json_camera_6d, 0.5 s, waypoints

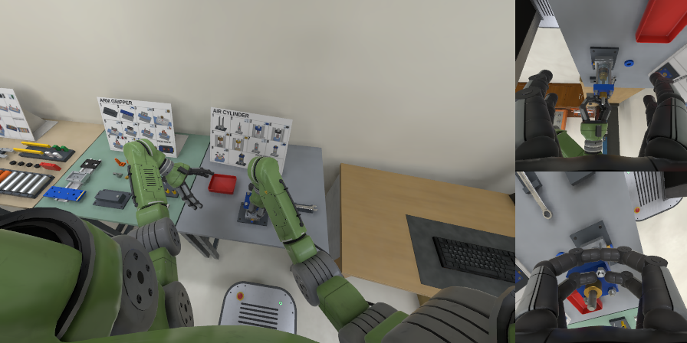R 15 145 754, -1 59 81, -51 69 -51, 0, tips 18 -5 128, 18 5 129, -18 12 131, -18 -14 131. L -217 71 745, 64 53 56, 15 -80 58, 126, tips 18 74 147, 18 -74 147, -18 -74 147, -18 74 147. Base. Camera 847, 0 -59 -81
{"right": {"position": [0.015, 0.145, 0.754], "rotation": [0.861, 0.415, -0.294, -0.508, 0.693, -0.511], "gripper": 0.000, "thumb": [0.018, -0.005, 0.128], "index": [0.018, 0.005, 0.129], "middle": [-0.018, 0.012, 0.131], "ring": [-0.018, -0.014, 0.131]}, "left": {"position": [-0.217, 0.071, 0.745], "rotation": [-0.756, 0.288, 0.587, 0.147, -0.800, 0.581], "gripper": 0.126, "thumb": [0.018, 0.074, 0.147], "index": [0.018, -0.074, 0.147], "middle": [-0.018, -0.074, 0.147], "ring": [-0.018, 0.074, 0.147]}, "base": [0.000, 0.000, 0.000]}

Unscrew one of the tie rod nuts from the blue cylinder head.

{"right": {"position": [0.018, 0.139, 0.758], "rotation": [0.990, 0.122, -0.077, -0.144, 0.803, -0.578], "gripper": 0.000, "thumb": [0.018, 0.010, 0.116], "index": [0.018, -0.019, 0.109], "middle": [-0.018, -0.017, 0.108], "ring": [-0.018, 0.016, 0.108]}, "left": {"position": [-0.217, 0.071, 0.746], "rotation": [-0.758, 0.287, 0.586, 0.147, -0.800, 0.582], "gripper": 0.126, "thumb": [0.018, 0.074, 0.147], "index": [0.018, -0.074, 0.147], "middle": [-0.018, -0.074, 0.147], "ring": [-0.018, 0.074, 0.147]}, "base": [0.000, 0.000, 0.000]}
